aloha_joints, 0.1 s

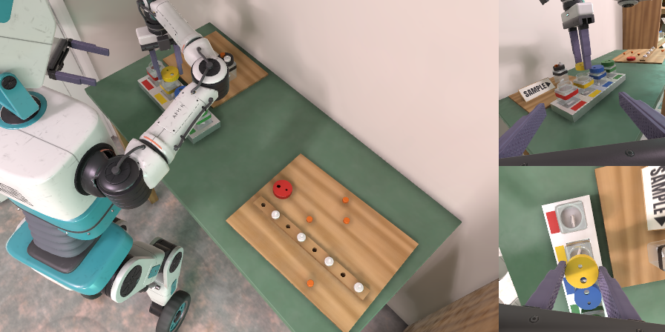R joints 96 10 -85 72 -86 98 -163, 512 -26 129, -1 0 -100, 70 -71 0, 56. L joints 41 82 -63 107 -11 43 -104, 444 202 118, 33 -92 -21, -94 -33 0, 128. Torso joints 338. Base. Camera -199 -640 996, 48 23 -84, 43 -90 0
[0.724, 1.433, -1.107, 1.875, -0.186, 0.756, -1.823, 1.00, 1.671, 0.183, -1.476, 1.254, -1.505, 1.715, -2.842, 0.44, 0.338, 0.000, 0.000, 0.000]

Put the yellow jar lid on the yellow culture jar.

[0.724, 1.433, -1.107, 1.875, -0.186, 0.757, -1.823, 1.00, 1.661, 0.146, -1.483, 1.217, -1.519, 1.696, -2.871, 0.40, 0.338, 0.000, 0.000, 0.000]
